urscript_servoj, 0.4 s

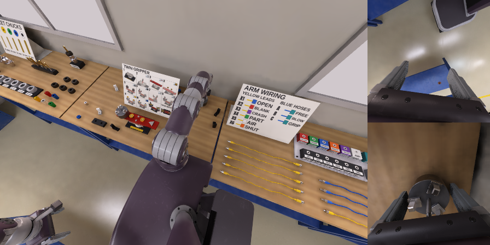R joints 90 84 8 37 1 51 84, 65 -738 28, 1 0 -100, 10 -100 0, 93. L joints 1 19 33 105 0 23 56, 397 195 182, 0 0 -100, -84 54 0, 89. Torso joints 848. Base. Head -69 61. Camera -36 -65 856, 17 -46 -87, -93 -36 0
servoj([1.5665, 1.4664, 0.1418, 0.6460, 0.0102, 0.8858, 1.4733]) # right
rq_move(2) # right
servoj([0.0237, 0.3323, 0.5783, 1.8276, 0.0028, 0.4017, 0.9777]) # left
rq_move(13) # left
set_torso([0.848])
set_base([0.000, 0.000, 0.0000])
set_head([-1.2071, 1.0581])

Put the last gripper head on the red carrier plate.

servoj([1.5661, 1.4746, 0.1416, 0.6409, 0.0103, 0.8799, 1.4735]) # right
servoj([0.0231, 0.3325, 0.5783, 1.8275, 0.0017, 0.4018, 0.9793]) # left
set_base([0.000, 0.000, 0.0001])
